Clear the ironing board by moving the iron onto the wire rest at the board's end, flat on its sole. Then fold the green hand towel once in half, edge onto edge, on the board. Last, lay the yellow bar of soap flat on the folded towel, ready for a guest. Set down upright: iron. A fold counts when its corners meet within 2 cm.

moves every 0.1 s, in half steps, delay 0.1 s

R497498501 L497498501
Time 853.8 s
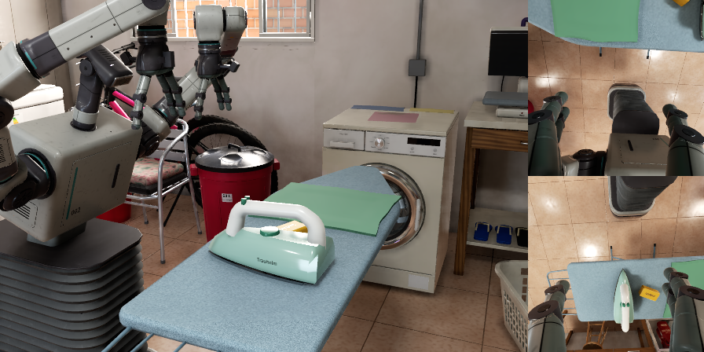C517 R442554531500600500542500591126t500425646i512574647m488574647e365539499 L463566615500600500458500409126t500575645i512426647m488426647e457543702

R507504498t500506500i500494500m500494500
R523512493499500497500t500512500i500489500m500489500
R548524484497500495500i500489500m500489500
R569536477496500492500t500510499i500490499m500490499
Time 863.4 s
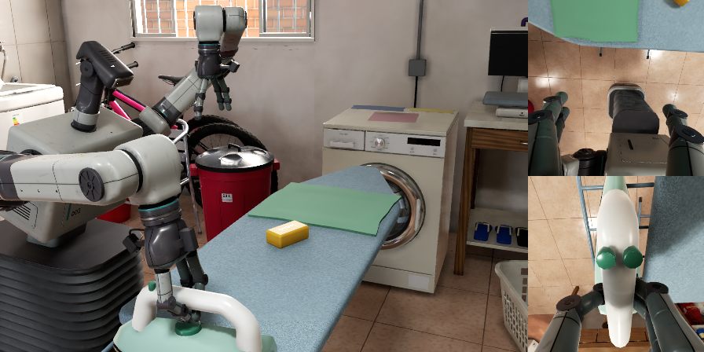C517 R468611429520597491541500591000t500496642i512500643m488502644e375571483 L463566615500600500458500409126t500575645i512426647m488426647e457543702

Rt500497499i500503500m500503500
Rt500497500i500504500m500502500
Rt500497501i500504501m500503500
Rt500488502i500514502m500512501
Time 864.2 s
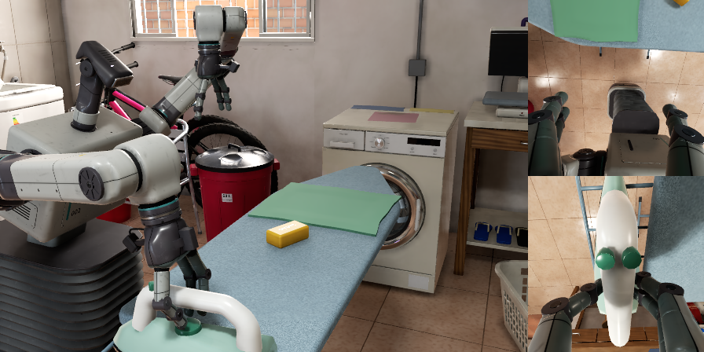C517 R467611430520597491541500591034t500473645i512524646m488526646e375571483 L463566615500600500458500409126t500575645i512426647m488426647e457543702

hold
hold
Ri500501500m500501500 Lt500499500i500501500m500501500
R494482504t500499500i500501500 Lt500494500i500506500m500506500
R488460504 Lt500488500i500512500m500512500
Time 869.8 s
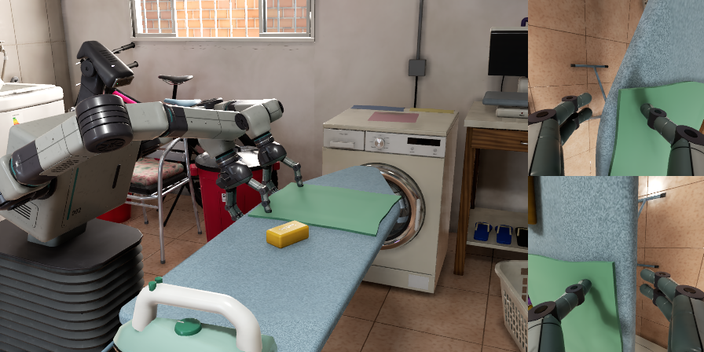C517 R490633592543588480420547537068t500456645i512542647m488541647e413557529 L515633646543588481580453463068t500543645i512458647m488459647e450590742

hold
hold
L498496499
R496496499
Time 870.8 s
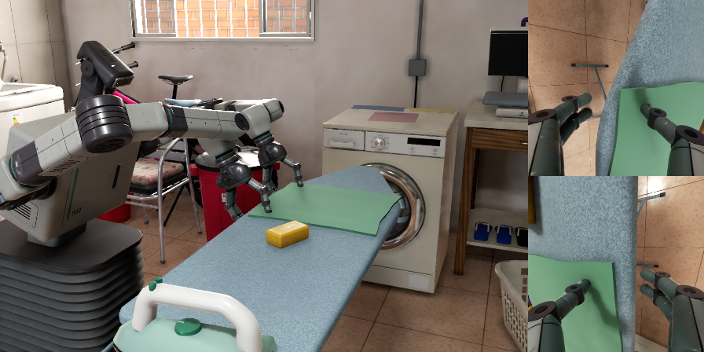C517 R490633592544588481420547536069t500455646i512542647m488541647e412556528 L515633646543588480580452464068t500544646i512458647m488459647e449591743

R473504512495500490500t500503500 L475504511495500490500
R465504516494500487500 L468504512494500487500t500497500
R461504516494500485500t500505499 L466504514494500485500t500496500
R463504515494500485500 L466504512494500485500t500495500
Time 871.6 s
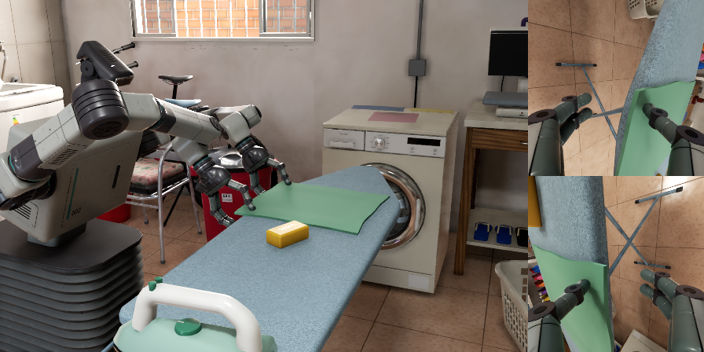C517 R479635597557578475429563532069t500455645i512542647m488541647e410550534 L506635650557578474571437468070t500546646i512458647m488459647e435599751

R496488501 L496488499
R503484497t500505500 L503484497500500500500t500494500
R511488491500502500500t500504500 L513488492
R518494489t500505500i500496500m500495500 L518494489t500495500i500504500m500504500
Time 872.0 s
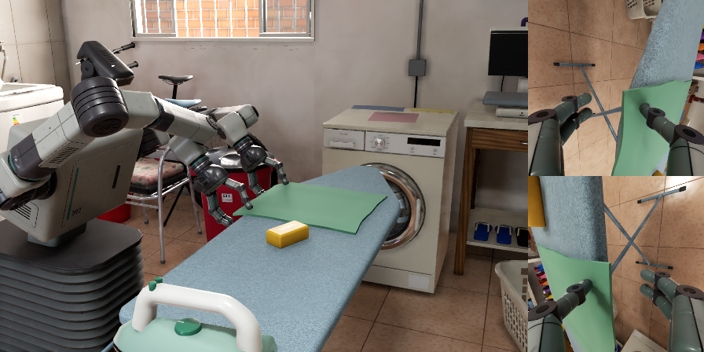C517 R479634597559577474430564531065t500459645i512542647m488541647e409549534 L506634651558577473570436468065t500541646i512458647m488459647e434599752

R518496489t500505500i500495500 L518496489t500495500i500505500m500505500
R515494492t500505500m500495500 L515494492t500495500
R509492492t500505500i500495500m500495500e500500500 L510492495t500495500i500505500m500505500
R504492495t500505500i500495500m500495500 L506492496t500495500i500505500m500505500
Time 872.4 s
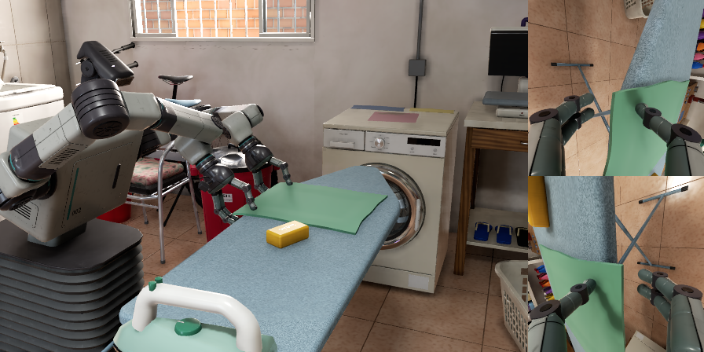C517 R483633595558577474430564532056t500464645i512538647m488537647e410550534 L510633649558577473570436468056t500535645i512462647m488462647e438597750

R501490498t500505500i500495500m500495500 L501490496t500495500i500505500m500505500
R500492500t500505500i500495500m500495500 Lt500495500i500505500m500505500
R498492499t500505500i500495500m500495500 L496492499t500495500i500505500m500505500
R498492499t500505500i500495500m500495500 L496492499t500495500i500505500m500505500
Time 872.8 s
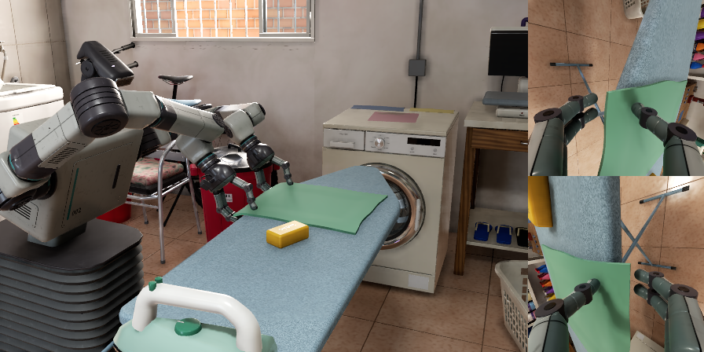C517 R484632595558577474430564532044t500471646i512532647m488532647e409549534 L511632648558577473570436468044t500529646i512468647m488468647e439597749

R496492499t500505500i500495500m500495500 L498490499t500495500i500505500m500505500
R498492499t500505500i500495500m500495500 L498492499t500495500i500505500m500505500
R498492499t500505500i500495500m500495500 L498492499t500495500i500505500m500505500
R498492499t500505500i500495500m500495500 L498492499t500495500i500505500m500505500
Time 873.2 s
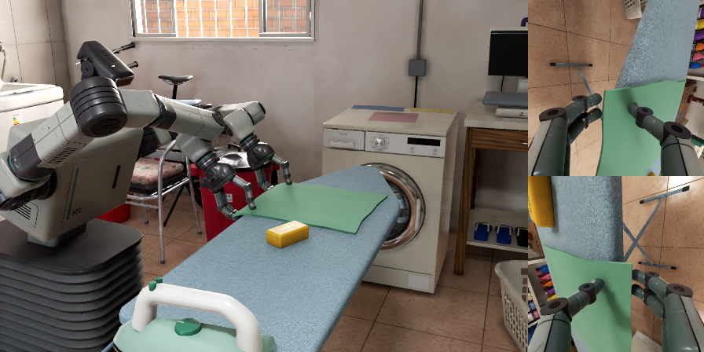C517 R484631595558577474430564532034t500476646i512527647m488527647e409549533 L511631648558577473570436468034t500524646i512473647m488473647e439597749

R496492499t500505500i500495500m500495500 L498490499t500495500i500505500m500505500
R496492499t500505500i500494500m500495500 Lt500495500i500505500m500505500
R496492499t500505500i500495500m500495500 L496492499t500495500i500505500m500505500
R498492499t500505500i500494500m500495500 L496490501t500495500i500505500m500505500
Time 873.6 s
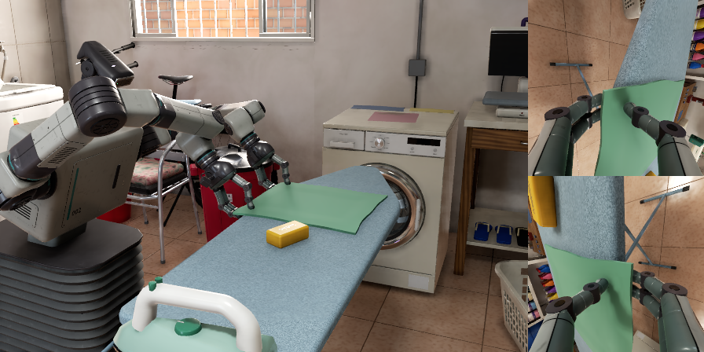C517 R484630595558577474430564532021t500482645i512521647m488520647e409548533 L511630648558577473570436468021t500518646i512479647m488479647e439597749

R498492499t500505500i500494500m500495500 L498488499t500495500i500505500m500505500
R498490499t500505500i500494500m500495500 L498490499t500495500i500505500m500505500
R496490499t500505500i500494500m500495500 L498490499t500495500i500505500m500505500
R496490499t500505500i500494500m500495500 L496490499t500495500i500506500m500505500
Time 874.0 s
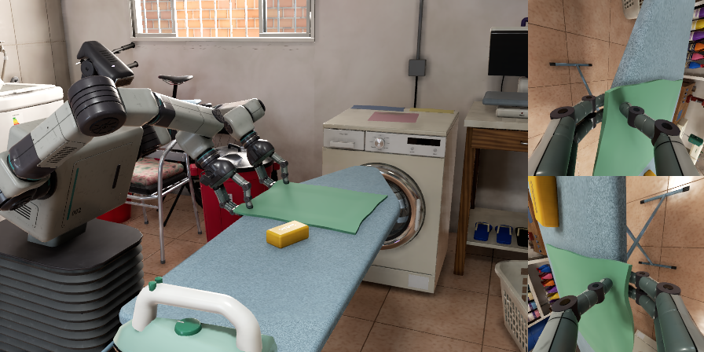C517 R484629595558577474430564532010t500488645i512515647m488516647e408548533 L511629648558577473570436468011t500513646i512484647m488484647e439596749

R496492499t500505500i500494500m500495500 L496492499t500495500i500506500m500506500
R498494499t500505500i500494500m500495500 L498494499t500495500i500506500m500506500
Rt500505500i500494500m500494500 Lt500494500i500506500m500506500
Rt500506499i500493499m500494499 Lt500493499i500507499m500507499
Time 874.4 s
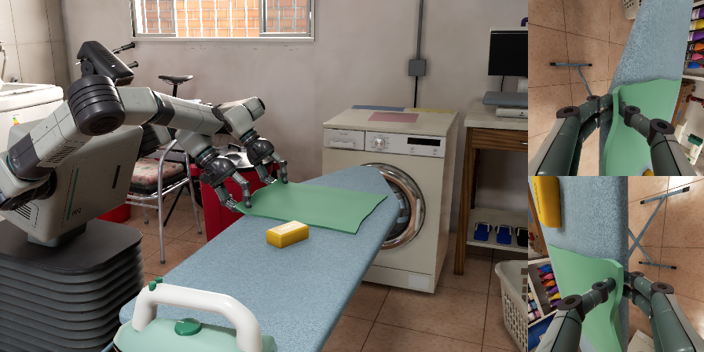C517 R484628595558577474430564532001t500492646i512509647m488511647e408548533 L511628648558577473570436468003t500509646i512489647m488489647e439596749

Rt500502499i500492499m500493499 Lt500498499i500508499m500508499
Ri500496498m500492498 Lt500493497i500507498m500506498
Lt500479489i500517492m500516492
Rm500492499 Lt500467479i500525486m500525486
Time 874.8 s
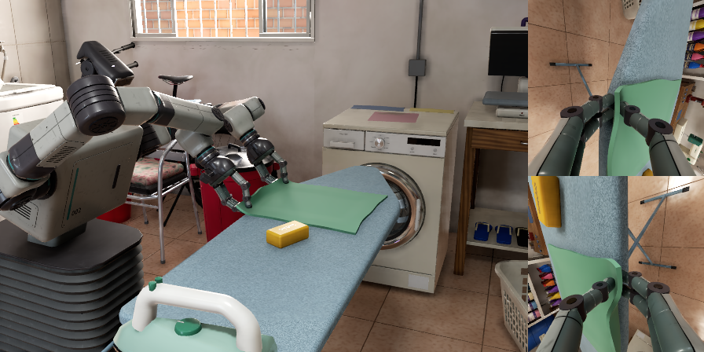C517 R484628595558577474430564532000t500491647i512508649m488509648e408548533 L511628648558577473570436468002t500510648i512491649m488491649e439596749

Rt500510496i500491497m500493497 Lt500462473i500530482m500530482
Rt500511495i500491497m500492496 Lt500463474m500529483
Rt500512495i500491497 Li500529483
Rt500512494i500491496m500491495
Rt500513494i500491496
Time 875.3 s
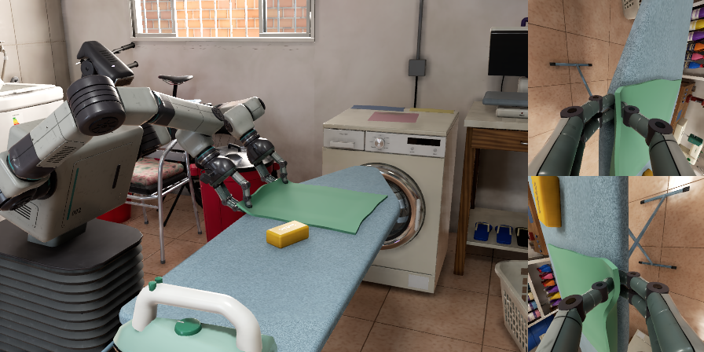C517 R484628595558577474430564532000t500492646i512504647m488508647e408548533 L511628648558577473570436468000t500508647i512491648m488492647e439596749

Rt500514494m500490496
Ri500490495m500489495
Rt500515493i500489495m500488495
Rt500515492
Rt500516492i500488495m500487494
Rt500517492m500486494
Rt500518491i500487494
Rm500485493
R496492499t500519490i500486493m500484493 L498490499
R499470497503500505500t500520489m500484492 L498470499503500505500
R501444496505500510500t500521489i500485493m500483492 L501444498505500510500
R504416495506500513500t500522488i500485492 L501416496506500513500
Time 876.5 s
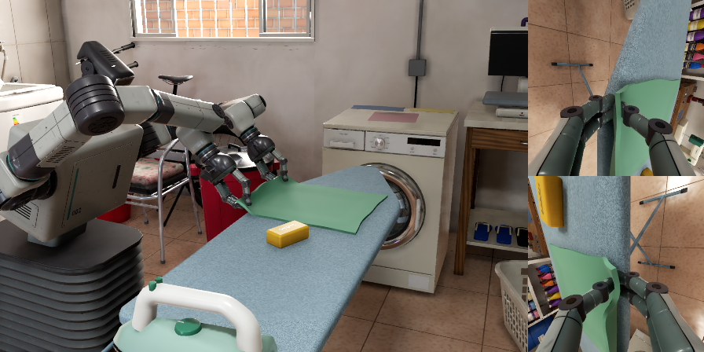C517 R484624595557578475429562532000t500492646i512504647m488508647e408548532 L511624648556578474572438468000t500508647i512491648m488492647e440596749

R502398494506500513500i500484492m500482491 L501398498506500513500
R501380496506500513500t500523487m500481491e482480496 L498378499504500512500e539450467
R499368497505500510500i500483491 L497368501505500510500e538444462
R499362497504500508500t500524486m500480490 L497362501506500508500e534438461
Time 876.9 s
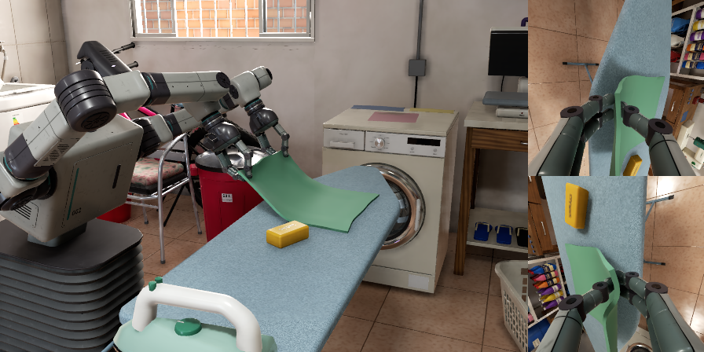C517 R485599594549585478423553535000t500492646i512503646m488508647e403543530 L511599648548585477577447465000t500508647i512491648m488492647e449585742

R499362496504500508500t500525486i500483491m500479490 L497362501506500508500
R499364496504500508500t500526485i500482490m500479489 L497360501504500508500
R499362496504500508500t500526484m500478489 L496362501504500508500
R499366496504502508500t500527483i500481489 L496366501504500508500e521428444
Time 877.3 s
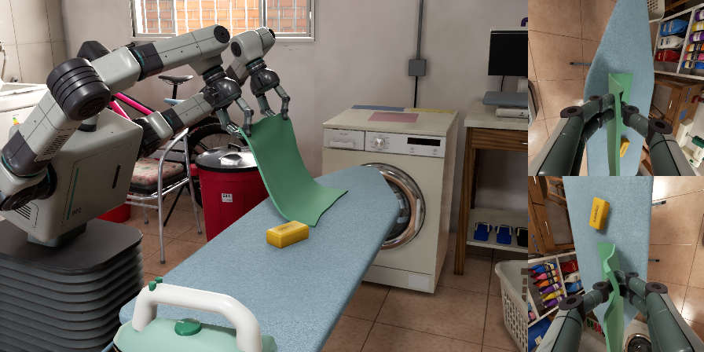C517 R485571594543588481420547536000t500493646i512502646m488508647e400538534 L511571649543588480580453463000t500507646i512491648m488492647e455572732

R501374496504502508500m500477488 L500374500504498508500
R512408489502500507500t500528482i500480489m500476487 L510406495504498506500
R525452483501500504500t500529482 L523454487503500503500t500464475
R542506476t500529481i500479488m500475486 L541504480
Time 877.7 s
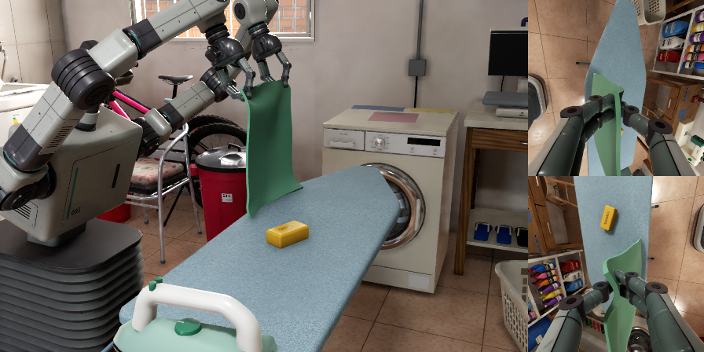C517 R488551593539591483417542537000t500493646i512502646m488508647e401536545 L513552647538591482582458462000t500507646i512491648m488492647e458560721

R555540470499502497500t500530480 L555538476
R572554463498502493500i500478488m500474486 L574552468498500493500
R587550456495502490500t500531479i500478487m500474485 L586550459495500490500
R592546453493500489500t500532479m500473485 L593546456496498488500e523508470
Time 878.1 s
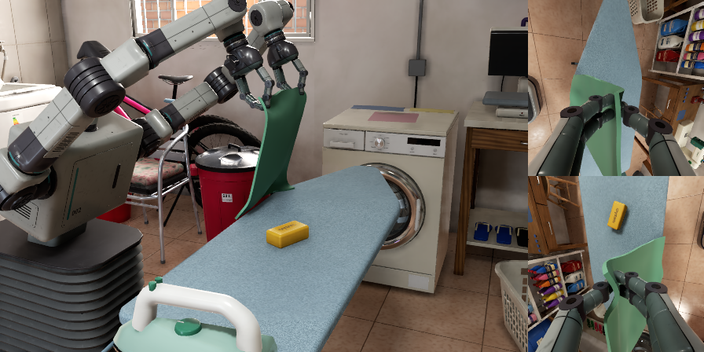C517 R500559587540590483418544537000t500493646i512502646m488508647e405540545 L526559642540590481581456463000t500507646i512491648m488492647e461562718

R595546450494500487500t500532478i500477486 L595544456496498488500
R595552450494500485500t500533477m500472484 L597548457494500485500
R592560453494502485500i500476486 L593558457494500485500
R582572458492502485500 L582574462492500485500
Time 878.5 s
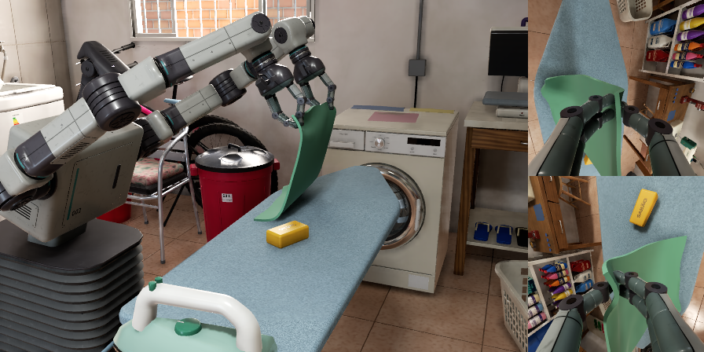C517 R521569578547586480422551535000t500493646i512502646m488508647e412548548 L546569633547586478578448465000t500507646i512491648m488492647e466563711

R572586461492500485500i500476485 L572586467492500485500
R565596465493500483500 L567596470493500483500
R552598471493500483500 L553596476492500485500
R512592489 L512592496496500488500e501540528
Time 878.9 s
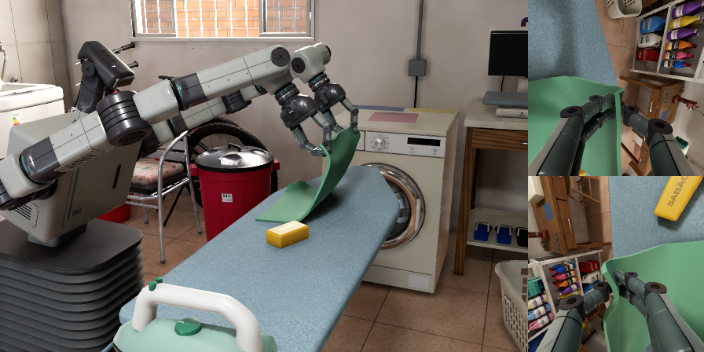C517 R537590570556579475428561532000t500493646i512502646m488508647e419560546 L563590625556579474572439467000t500508646i512491648m488492647e472573709

R466580512496502492500 L467578516496500492500e486532552
R434566526e481482456 L435564531
R422564531 L423564535
R422562531 L423562535
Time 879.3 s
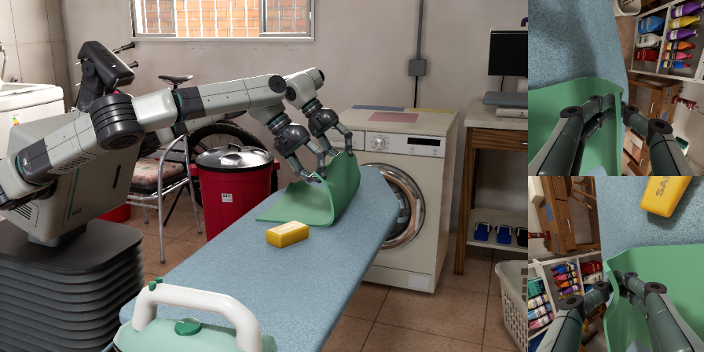C517 R530603574559576473430564532000t500493646i512501646m488508647e416557539 L555603629558577473570436469000t500508646i512491648m488492647e468577718

R425564529502500501500 L428562533
R440550522 L440548526
R455536514 L453534520
R475518506 L475516511
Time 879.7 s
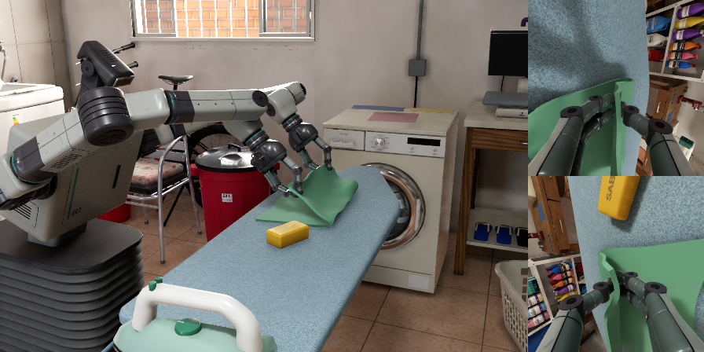C517 R517614580559576474430564532000t500493646i512501646m488508647e412554533 L542614634558577473570436469000t500508646i512491648m488492647e461584730

hold
L496500501
hold
hold
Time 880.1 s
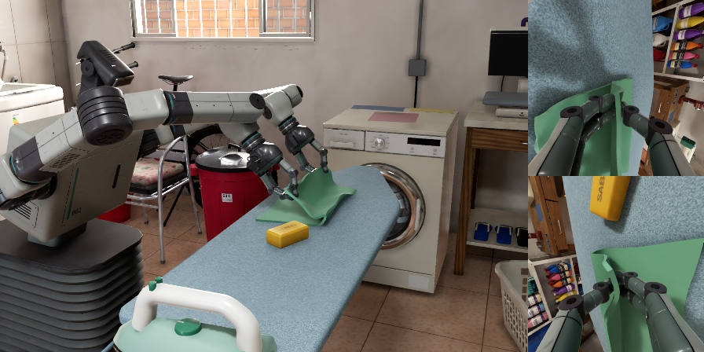C517 R515615580559577474430564532000t500493646i512501646m488508647e412553532 L540616635558577473570436468000t500508646i512491648m488492647e460585732

hold
hold
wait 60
R484508499500500500500 L482504502
R471516499500498500500 L467510504500498500500
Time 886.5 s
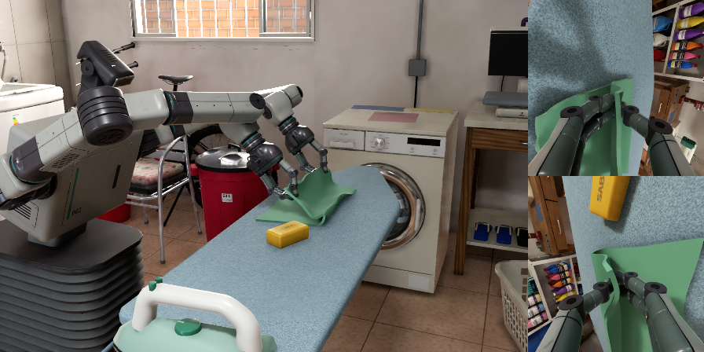C517 R515615580558577474430564532000t500493646i512501646m488508647e412553533 L540616635558577473570436468000t500508646i512491648m488492647e460585732

R460520499 L454516504
R456520500501498498500 L451518502501498498500
R456522500500498500500 L450520504
R456522500500498500500 L451520502500498500500
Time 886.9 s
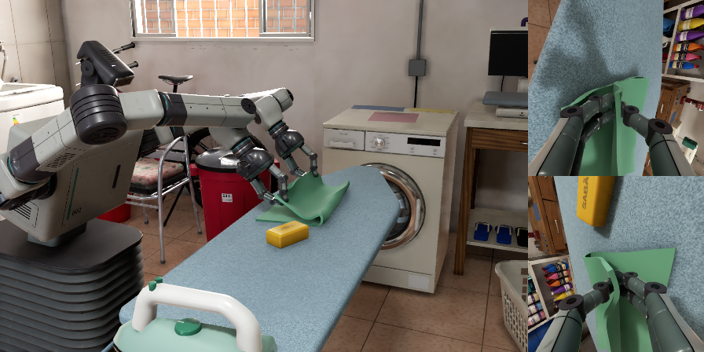C517 R507619581559577475430564531000t500493645i512501646m488508647e410552529 L532620636559577474570436469000t500508646i512491648m488492647e457586735

R461520502500498500500 L455518502
R468514500e494496494 L463512502500498500500
R479508499 L476508502
hold
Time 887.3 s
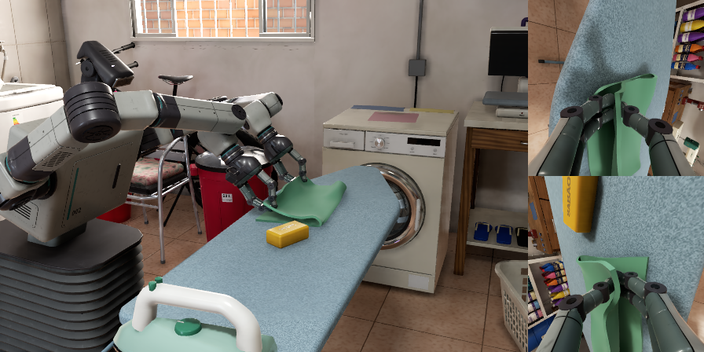C517 R501623581559577476429564530000t500493645i512501646m488508647e407550527 L524623637559577475571436470000t500508646i512491648m488492647e454588738

hold
hold
R496498499
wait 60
R496478501502500501500 L496476501499500502500
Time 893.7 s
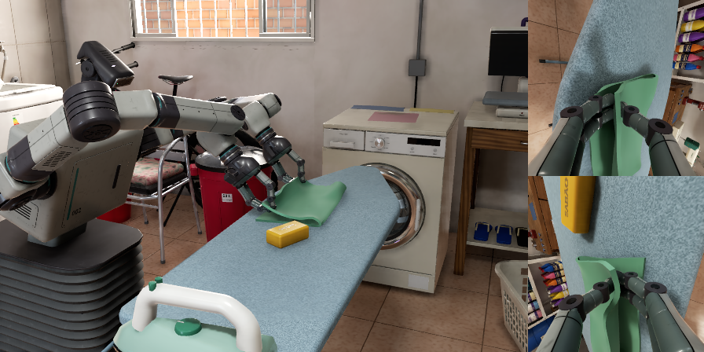C517 R500624581559577476429564530000t500493645i512501646m488508647e407550527 L524624637559577475571436470000t500508646i512491648m488492647e454589738

R493454502501500503500 L496454501501500504500e509484492
R493424502503502505500 L495424503503502505500e510474484
R490408505504502508500 L494406504504502508500e511468480
R490394505506502508500 L496394507504502508500
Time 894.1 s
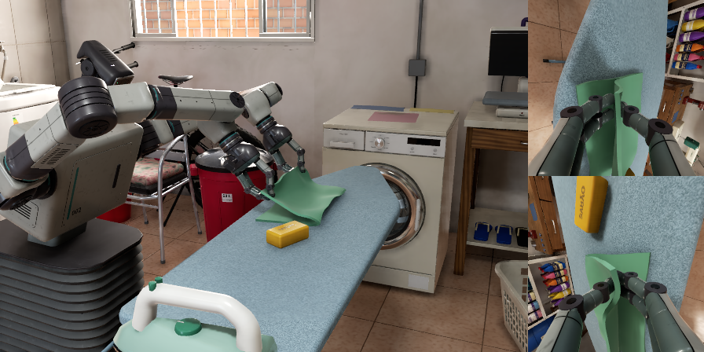C517 R500613582557579476427561531000t500493645i512501646m488508647e405548527 L523613637556579475573438469000t500507646i512491648m488492647e454586737

R490388505505502510500 L496388505505502510500
R487388508503502510500 L489388507505502510500
R479388512503502510500 L484386509506502508500
R472392514504502508500 L477392513504502508500e509458473
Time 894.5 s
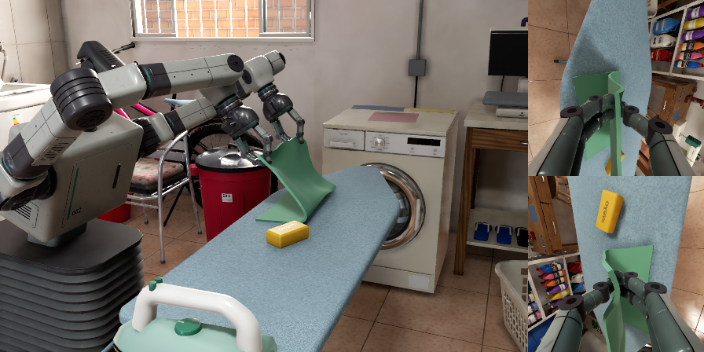C517 R497591584551583478423555533000t500493646i512501646m488508647e402543528 L522591639550583477576445466000t500507646i512491648m488492647e458579732

R470394515504502508500e488476528 L471394516504500508500e506454475
R465402516504502508500e490476530 L466398518504500508500
R462402519504502508500e489476532 L464402519504500508500
R458408519504502508500 L459408522504500508500
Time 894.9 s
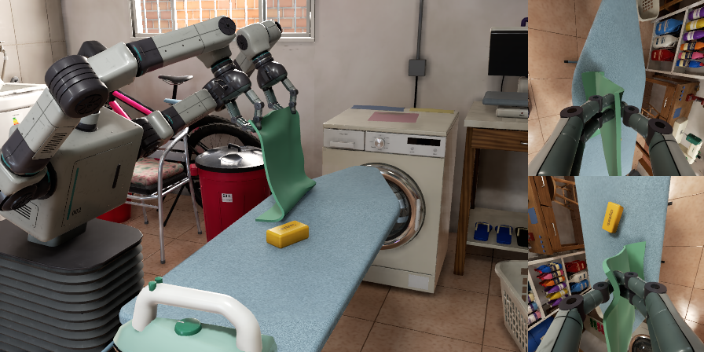C517 R491570588546587480421550536000t500493645i512501646m488508647e399538533 L516570642545587479579450464000t500507646i512491648m488492647e458570728

R454406523504500508500 L457406521504500508500
R455412521504500508500 L457410521504500508500
R458420518502500507500 L459420520504500506500
R468438514503500505500 L467436516504500506500
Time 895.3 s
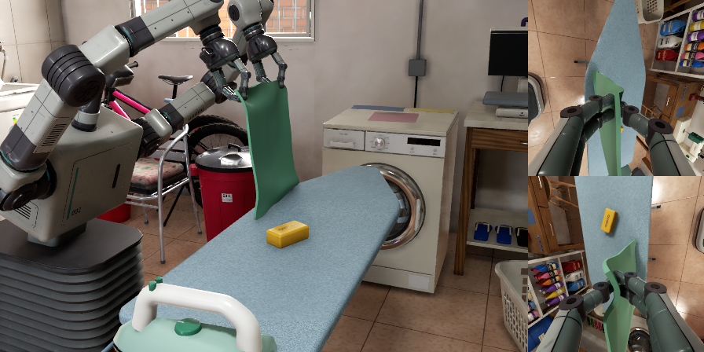C517 R481550593540590482418544537000t500493645i512501646m488507647e395532541 L507550647540590481582456463000t500507646i512491648m488492647e458560722

R476456509 L477456511
R487478502501502503500 L488478504
L494490500
hold
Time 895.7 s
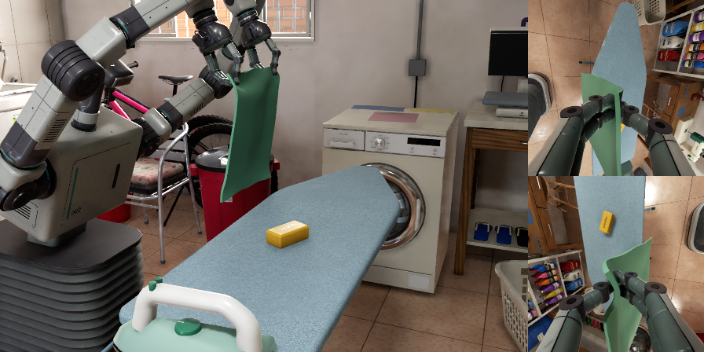C517 R479544594538591483417542538000t500493645i512501646m488507647e395531544 L504544649538591482582458462000t500507646i512491648m488492647e457558721

hold
hold
hold
hold
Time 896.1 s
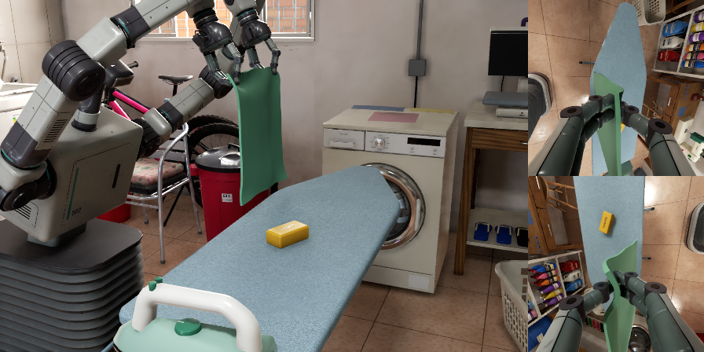C517 R479544594538591483417542538000t500493645i512501646m488507647e395531544 L504544649538591482582458462000t500507646i512491648m488492647e457557721

hold
hold
hold
hold
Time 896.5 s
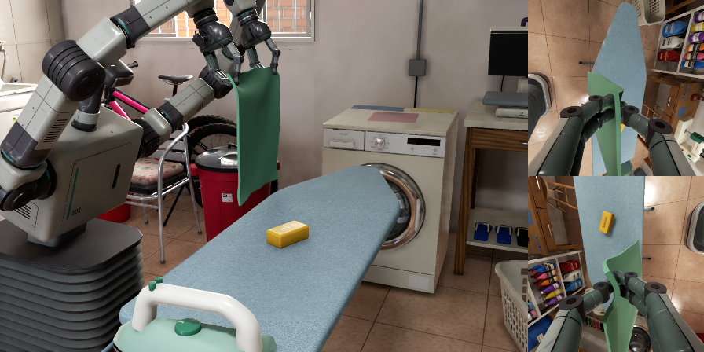C517 R479544594538591483417542538000t500493645i512501646m488507647e395531544 L504544649538591482582458462000t500507646i512491648m488492647e457557721

hold
hold
hold
hold
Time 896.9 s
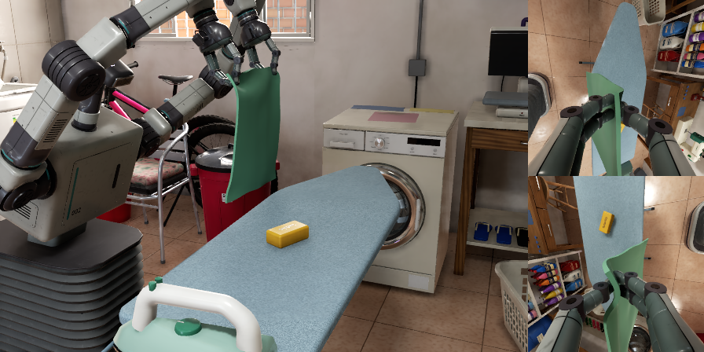C517 R479544594538591483417542538000t500493645i512501646m488507647e395531544 L504544649538591482582458462000t500507646i512491648m488492647e457557721

hold
hold
hold
hold
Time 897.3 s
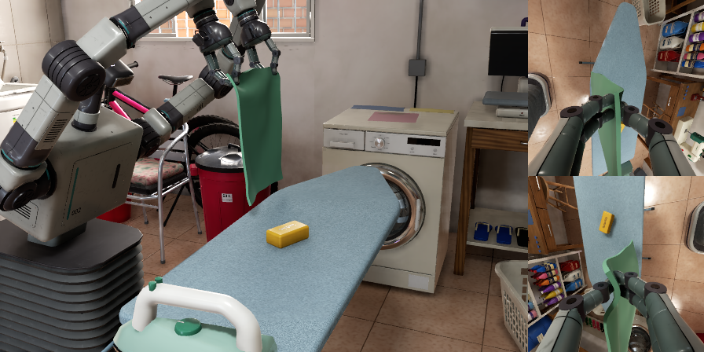C517 R479544594538591483417542538000t500493645i512501646m488507647e395531544 L504544649538591482582458462000t500507646i512491648m488492647e457557721

hold
hold
hold
hold
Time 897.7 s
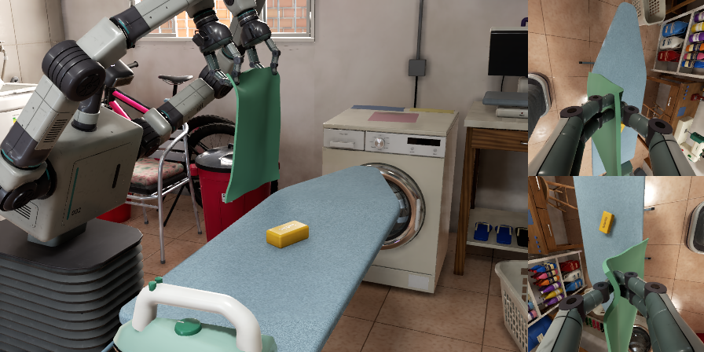C517 R479544594538591483417542538000t500493645i512501646m488507647e395531544 L504544649538591482582458462000t500507646i512491648m488492647e457557721

hold
hold
hold
hold
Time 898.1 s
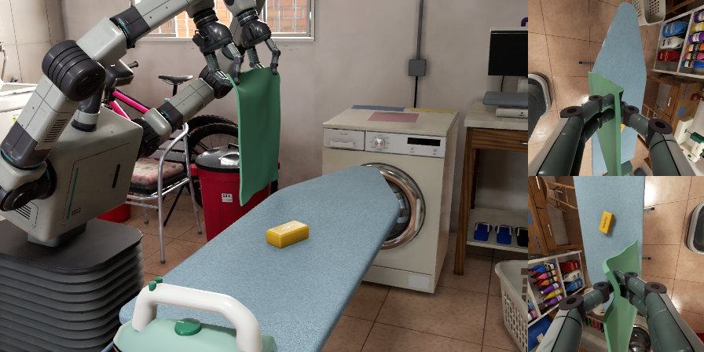C517 R479544594538591483417542538000t500493645i512501646m488508647e395531544 L504544649538591482582458462000t500507646i512491648m488492647e457557721

hold
hold
hold
hold
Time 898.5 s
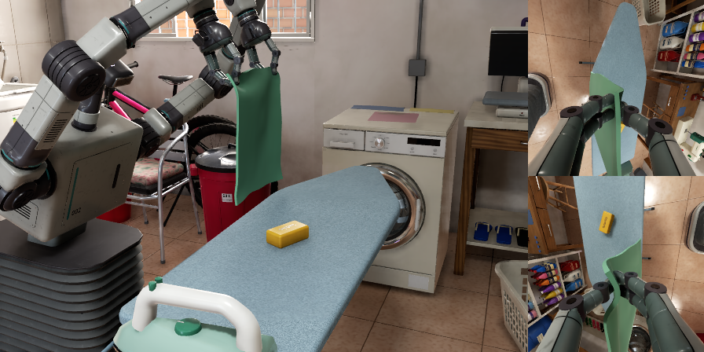C517 R479544594538591483417542538000t500493645i512501646m488507647e395531544 L504544649538591482582458462000t500507646i512491648m488492647e457557721

hold
hold
hold
hold
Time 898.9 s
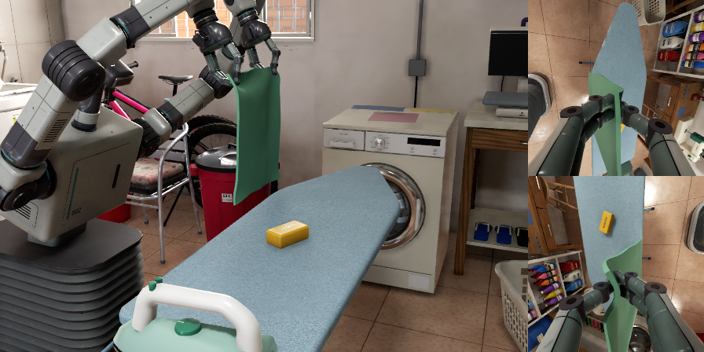C517 R479544594538591483417542538000t500493645i512501646m488507647e395531544 L504544649538591482582458462000t500507646i512491648m488492647e457557721

hold
hold
hold
hold
